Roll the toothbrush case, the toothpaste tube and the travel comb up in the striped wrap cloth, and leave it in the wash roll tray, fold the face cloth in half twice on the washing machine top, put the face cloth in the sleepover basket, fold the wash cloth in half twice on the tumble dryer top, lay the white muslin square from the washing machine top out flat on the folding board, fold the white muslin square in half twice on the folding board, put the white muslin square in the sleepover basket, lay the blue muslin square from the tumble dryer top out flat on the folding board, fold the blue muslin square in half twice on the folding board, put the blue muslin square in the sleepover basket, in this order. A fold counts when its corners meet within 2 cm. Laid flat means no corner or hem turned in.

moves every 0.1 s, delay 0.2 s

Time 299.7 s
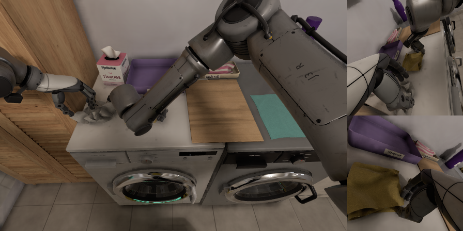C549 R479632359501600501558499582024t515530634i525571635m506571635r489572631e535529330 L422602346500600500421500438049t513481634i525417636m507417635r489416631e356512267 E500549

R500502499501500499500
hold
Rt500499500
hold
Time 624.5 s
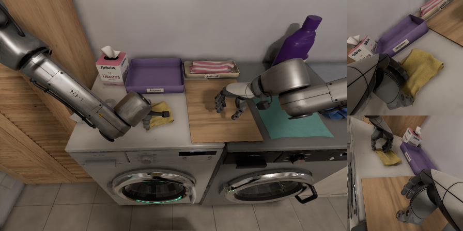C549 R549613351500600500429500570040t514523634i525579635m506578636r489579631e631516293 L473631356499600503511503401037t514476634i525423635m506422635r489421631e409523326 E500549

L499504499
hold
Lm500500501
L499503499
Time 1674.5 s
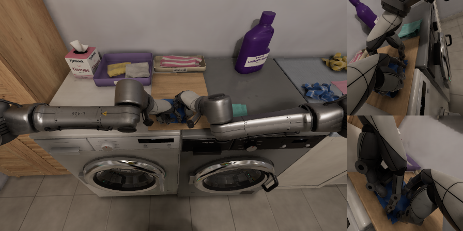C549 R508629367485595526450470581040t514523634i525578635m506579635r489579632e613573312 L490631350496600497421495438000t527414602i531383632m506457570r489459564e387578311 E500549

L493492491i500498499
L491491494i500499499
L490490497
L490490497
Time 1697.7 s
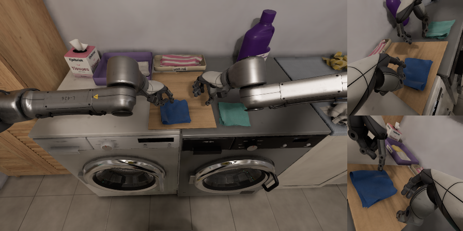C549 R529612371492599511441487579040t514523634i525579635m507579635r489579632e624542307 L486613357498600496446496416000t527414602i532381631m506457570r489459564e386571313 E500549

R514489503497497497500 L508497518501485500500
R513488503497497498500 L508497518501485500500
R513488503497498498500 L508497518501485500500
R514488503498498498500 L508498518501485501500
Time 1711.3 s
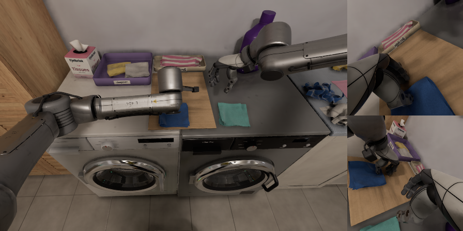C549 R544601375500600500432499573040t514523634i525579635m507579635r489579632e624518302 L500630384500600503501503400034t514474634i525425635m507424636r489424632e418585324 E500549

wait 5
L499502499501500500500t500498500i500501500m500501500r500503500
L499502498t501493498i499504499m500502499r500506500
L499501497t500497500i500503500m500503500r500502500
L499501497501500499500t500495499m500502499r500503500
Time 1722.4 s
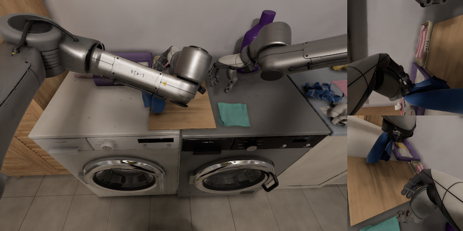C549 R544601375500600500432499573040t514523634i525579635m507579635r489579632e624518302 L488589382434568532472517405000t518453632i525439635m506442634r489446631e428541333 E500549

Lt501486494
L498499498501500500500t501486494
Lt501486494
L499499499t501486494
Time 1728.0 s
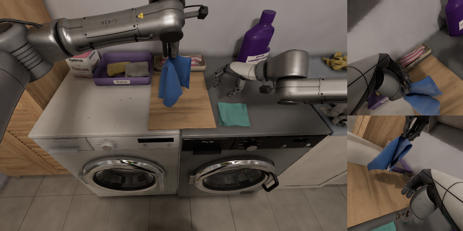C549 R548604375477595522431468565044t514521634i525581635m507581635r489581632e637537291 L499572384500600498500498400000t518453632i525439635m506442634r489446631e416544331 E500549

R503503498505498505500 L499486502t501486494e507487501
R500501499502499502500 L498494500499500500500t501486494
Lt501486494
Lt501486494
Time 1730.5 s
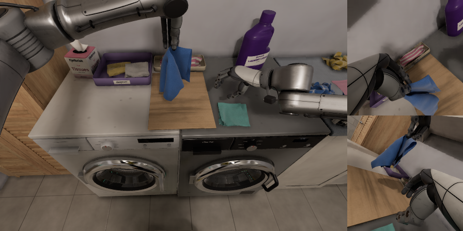C549 R549606375468590529433457560044t514521634i525581635m507581635r489582632e642550285 L500566385500600490500490400000t518453632i525439635m506442634r489446631e419538331 E500549

Lt501486494
Lt501486494
Lt501486494
Lt501486494
Lt501486494
Lt501486494
Lt501486494
Lt501486494
Lt501486494
Lt501486494
Lt501486494
Lt501486494
Lt501486494
Lt501486494
R495496499495502503500 L499496498t501486494
R490493499490504507500 L498493499t501486494
R487492499487505509500 L498491499t501486494
R486492499486506509500 L498491499t501486494
R487492500486506508500 L498491499t501486494
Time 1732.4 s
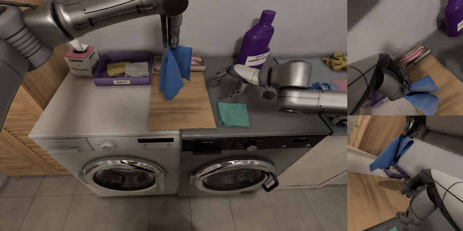C549 R547605375463590521438458567044t514521634i525581635m507581635r489582632e641548286 L500565385500600490500490400000t518453632i525439635m506442634r489446631e419537331 E500549

R487492500486506508500 L498491499t501486494
R487492499487506509500 L499491498t501486494
R487493499487505509500 L499491498t501486494
R487493499486505508500 L499491498t501486494
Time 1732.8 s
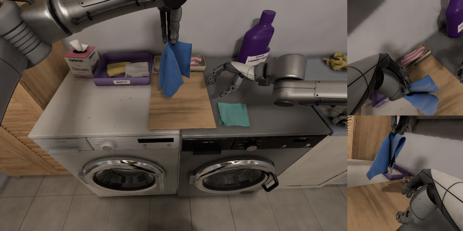C549 R541602375452587506449466579044t514521634i525581635m507581635r489582632e638542291 L499561385500599490500490401000t518453632i525439635m506442634r489446631e420535331 E500549

R486492499486506508500 L498491499t501486494
R486493498487506508500 L498491499t501486494
R487494498487505509500 L498491499t501486494
R486495499489504511500 L499491498t501486494
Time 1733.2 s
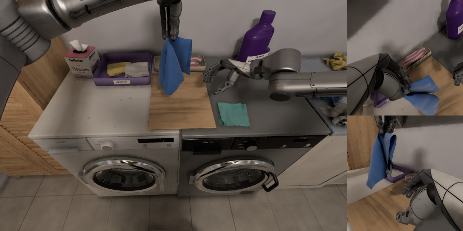C549 R535599374441580493460478589044t514521634i525581635m507581635r489582632e635538294 L499558385500600490500490400000t518453632i525439635m506442634r489446631e420533331 E500549

R485497499491503513500 L498491499t501486494
R484499499492503514500 L498491499t501486494
R484499499492503515500 L498491499t501486494
R484499498492503515500 L499491498t501486494
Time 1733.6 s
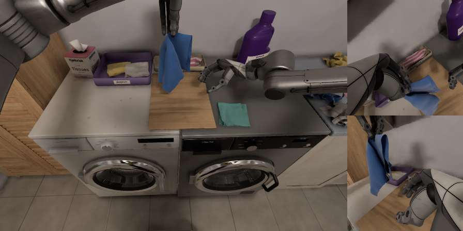C549 R529597374427567485468486594044t514521634i525581635m507581635r489582632e632536298 L499555385500599490500490401000t518453632i525439635m506442634r489446631e421531331 E500549

R483499498493503515500 L499491498t501486494
R483499498493502515500 L499491499t501486494
R484500499492502515500 L498491499t501486494
R482499499492503516500e493525507 L498491499t501486494
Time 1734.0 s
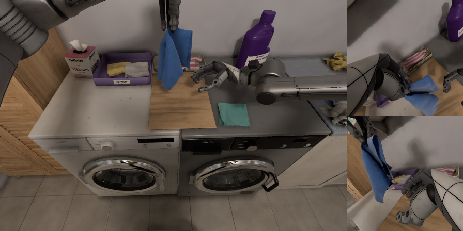C549 R522596374414548482474491596044t514520634i525581635m507581635r489582632e631544300 L499551385500600490500490400000t518453632i525439635m506442634r489446631e421529331 E500549

R482500498492503516500e495531504 L498491498500500499500t501486494
R483500498493503515500e493527505 L500491498t501486494
R484499498493503514500e491522507 L499491498t501486494
R489499498495502510500e493516505 L499494499t501486494
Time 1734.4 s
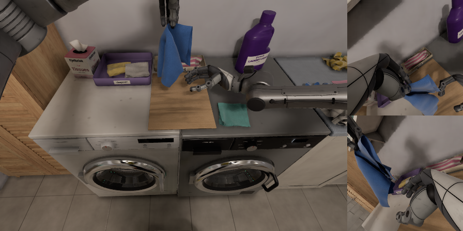C549 R515596374405525480479497598044t514520634i525581635m507581635r489582632e629553302 L499548385501599490499490401000t518453632i525439635m506442634r489446631e421527330 E500549

Lt501486494
R498499498 Lt501486494
Lt501486494
Lt501486494
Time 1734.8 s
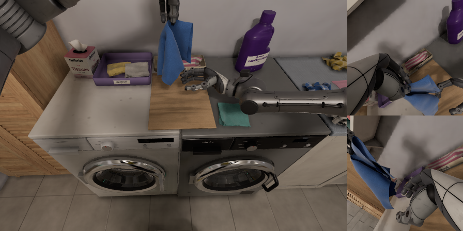C549 R512595374403512481481500598044t514520634i525581635m507581635r489582632e627559304 L499546385501599490499490401000t518453632i525439635m506442634r489446631e422526330 E500549

Lt501486494
Lt501486494
L498499498t501486494
R497498498 L497499498t501486494
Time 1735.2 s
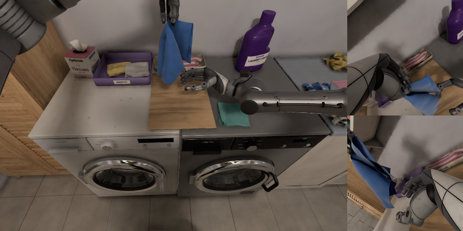C549 R512595374403512481481500598044t514520634i525581635m507581635r489582632e627559304 L499546385501599490499490401000t518453632i525439635m506442634r489446631e422526330 E500549

Lt501486494
Lt501486494
Lt501486494
Lt501486494
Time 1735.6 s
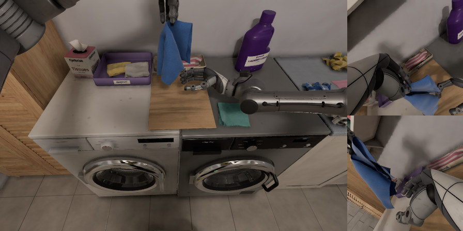C549 R511595374403512481481500598044t514520634i525581635m507581635r489582632e627559304 L499546385501599490499490401000t518453632i525439635m506442634r489446631e422526330 E500549

Lt501486494
Lt501486494
Lt501486494
Lt501486494
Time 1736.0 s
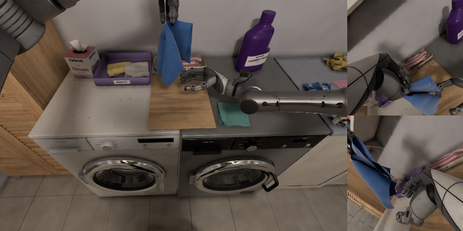C549 R511595374403512481481500598044t514520634i525581635m507581635r489582632e627559304 L499546385501599490499490401000t518453632i525439635m506442634r489446631e422526330 E500549

Lt501486494
Lt501486494
Lt501486494
Lt501486494
Lt501486494
Lt501486494
Lt501486494
Lt501486494
Lt501486494
R497499498t500501500r500499500 Lt501486494
R492498496 Lt501486494
R487497494 Lt501486494
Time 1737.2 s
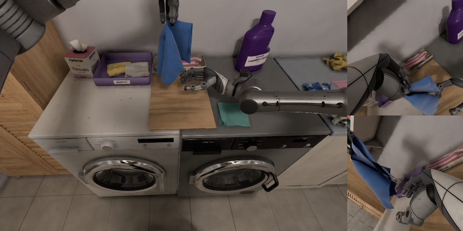C549 R511595374403512481481500598044t514521634i525581635m507581635r489582632e627559304 L499546385501599490499490401000t518453632i525439635m506442634r489446631e422526330 E500549

R485497494t500505500i500497500m500498500r500499500 Lt501486494
R485496494t500501500i500498500r500498500 Lt501486494
R485496494t500503500i500498500 Lt501486494
R486496494t500499500 Lt501486494
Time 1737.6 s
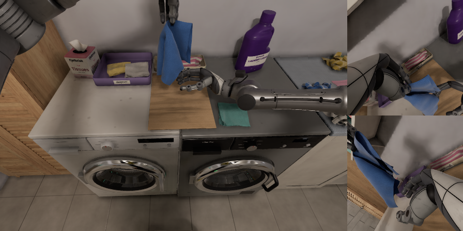C549 R507594372402512481481500598040t514524634i525579635m507580635r489580632e625560305 L499546385501599490499490401000t518453632i525439635m506442634r489446631e422526330 E500549

R485496494500499500500t500501500r500498500 Lt501486494
R485496495t500506499i500497500m500498500r500495500 Lt501486494
R485496495t500501500i500498500r500497500 Lt501486494
R488496496500500499500r500497500 L499499499t501486494
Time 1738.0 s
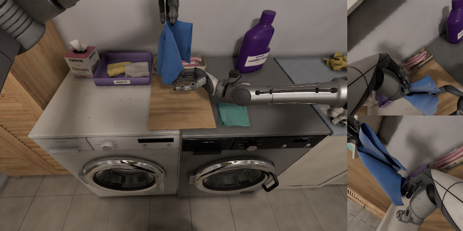C549 R501593370403512481481500598038t514524634i525578635m507579635r489578632e622555309 L499546385501599490499490401000t518453632i525439635m506442634r489446631e422526330 E500549

Rt500505499i500497499m500498499 Lt501486494
R497499498t500499500i501500500m500499500 Lt501486494
Ri500501500 Lt501486494
Rt500505499i500497500m500499500 Lt501486494
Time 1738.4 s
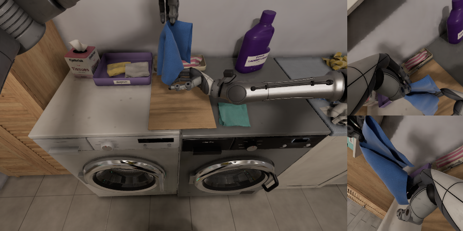C549 R498592369403512481481500598031t515528633i525575635m507576635r489574632e619552312 L499546385501599490499490401000t518453632i525439635m506442634r489446631e422526330 E500549

Rt501514497i499492499m500496499 Lt501486494
Rt501519496i499490498m500495499 Lt501486494
Rt499495502i500501501m500499501 Lt501486494
Rt498493503i501502501m500498501r500496500 Lt501486494
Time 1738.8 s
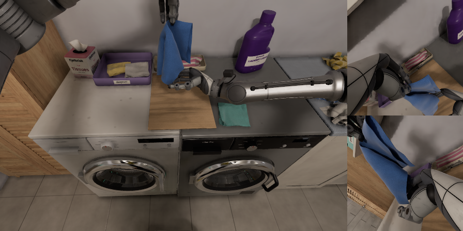C549 R498593369403512481481500598020t516536632i524570634m507574634r489574632e619552312 L499546385501599490499490401000t518453632i525439635m506442634r489446631e422526330 E500549

Rt499495503i501500502m500497501r500494500 Lt501486494
Ri500496500m500495500r500494500 Lt501486494
Rt501505500i500495500m500495500r500494500 Lt501486494
Rt501505500i500494500m500495500r500494500 Lt501486494
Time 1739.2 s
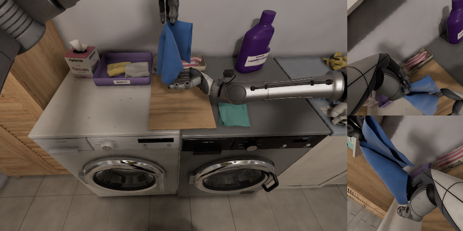C549 R498592369403512481481500598021t516533634i525569636m507570635r489569632e619552312 L499546385501599490499490401000t518453632i525439635m506442634r489446631e422526330 E500549

Rt501505500i500495500m500495500r500494500 Lt501486494
Rt501504500i500494500m500495500r500494500 Lt501486494
Rt501504500i500494500m500495500r500494500 Lt501486494
Rt501504500i500494500m500495500r500494500 Lt501486494
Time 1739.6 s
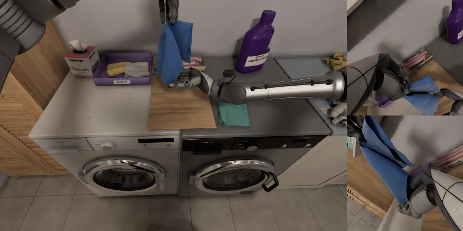C549 R498592369403512481481500598008t517539634i525563636m507564635r489562632e619552312 L499546385501599490499490401000t518453632i525439635m506442634r489446631e422526330 E500549

Rt501504500i500495500m500495500 Lt501486494
Rt501504500i500495500m500494500r500496499 Lt501486494
Rt501506500i499493499m500494500r500495499 Lt501486494
Rt501507499m500494499 Lt501486494
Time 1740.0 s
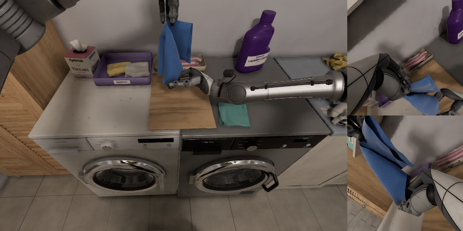C549 R498592369403512481481500598000t517542635i526557636m507558636r489555632e619552312 L499546385501599490499490401000t518453632i525439635m506442634r489446631e422526330 E500549

Rt501510497i498493498m499496498 Lt501486494
Rt502518494i497489496m499494497 Lt501486494
Rt503525490i496485494m499492495 Lt501486494
Rt503526490i496484494 Lt501486494
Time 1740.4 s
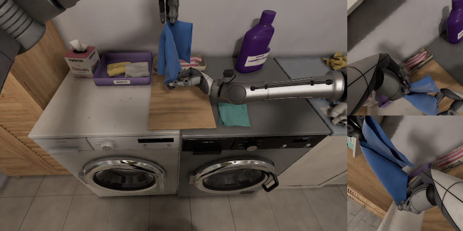C549 R498592369403512481481500598000t517541636i526556636m507555637r489551631e619552312 L499546385501599490499490401000t518453632i525439635m506442634r489446631e422526330 E500549

Rt503525490 Lt501486494
Rt503524491 Lt501486494
Rt503524490 Lt501486494
Rt503524491i494487495 Lt501486494
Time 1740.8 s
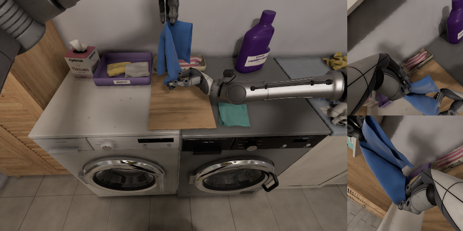C549 R498592369403512481481500598000t517543635i528554636m506554636r489551631e619552312 L499546385501599490499490401000t518453632i525439635m506442634r489446631e422526330 E500549

Rt503524491 Lt501486494
Rt503524490 Lt501486494
Rt503524491 Lt501486494
Rt503524491i496485494 Lt501486494
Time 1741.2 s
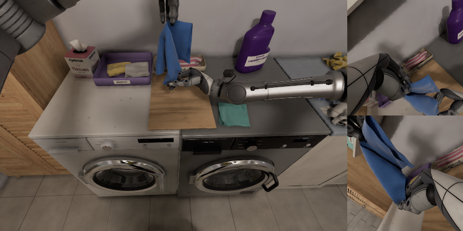C549 R498592369403512481481500598000t517543635i526555636m506554636r489551631e619552312 L499546385501599490499490401000t518453632i525439635m506442634r489446631e422526330 E500549

Rt503524491 Lt501486494
Rt503524491 Lt501486494
Rt503524491 Lt501486494
Rt503524490 Lt501486494
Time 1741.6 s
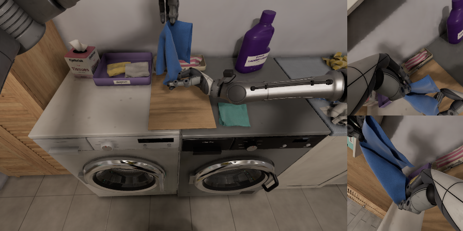C549 R498592369403512481481500598000t517543635i526555636m506554635r489551631e619552312 L499546385501599490499490401000t518453632i525439635m506442634r489446631e422526330 E500549

Rt503524490 Lt501486494
Rt503524490 Lt501486494
Rt503524491 Lt501486494
Rt503524491 Lt501486494
Rt503524491 Lt501486494
R504495497501500497500t503524490 Lt501486494
R513489495502500492500t503524490 Lt501486494
R520484494503500487500t503524490 Lt501486494
R522482492503500486500t503524491 Lt501486494
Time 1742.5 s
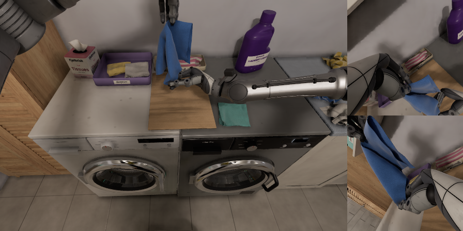C549 R499592369403515481481500598000t517543635i526555636m506554635r489551631e619550311 L499546385501599490499490401000t518453632i525439635m506442634r489446631e422526330 E500549

R522481493503499486500t503524491 Lt501486494
R521481495503499486500t503524490 Lt501486494
R520480496503499487500t503524490 Lt501486494
R518479497503498487500t503524490 Lt501486494
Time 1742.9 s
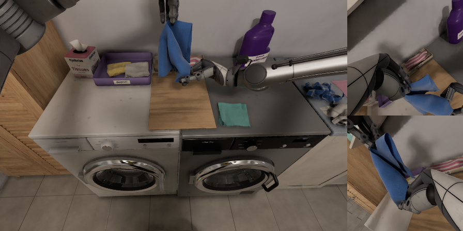C549 R509585367408534482481500598000t517543635i526555636m506554635r489551631e622528307 L499546385501599490499490401000t518453632i525439635m506442634r489446631e422526330 E500549

R518478497502498487500t503524491 Lt501486494
R518478497502498487500t503524491 Lt501486494
R519478497503498487500t503524491 Lt501486494
R518478497503498488500t503524490 Lt501486494
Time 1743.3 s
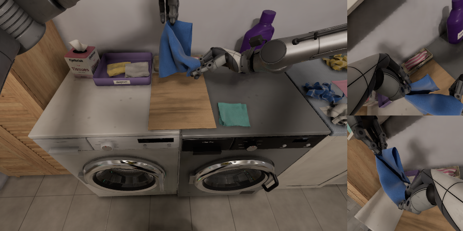C549 R518578366416551482479500598000t517543635i526555636m506554635r489551631e621510300 L499546385501599490499490401000t518453632i525439635m506442634r489446631e422526330 E500549

R518478498503498488500t503524490 Lt501486494
R518479498503498487500t503524490 Lt501486494
R516478498503498487500t503524491 Lt501486494
R514477498503498486500t503524491 Lt501486494
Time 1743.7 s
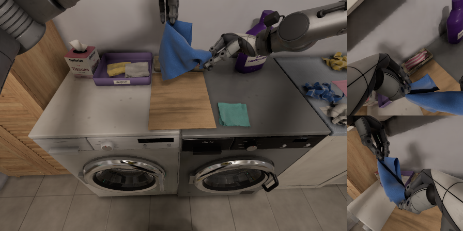C549 R527570366426565483477499597000t517544635i526555636m506554635r489551631e620496292 L499546385501599490499490401000t518453632i525439635m506442634r489446631e422526330 E500549

R511476499503498485500t503523491 Lt501486494
R508475499504498485500t503523490 Lt501486494
R507474500504498485500t503523490 Lt501486494
R507473500505498484500t503523491 Lt501486494
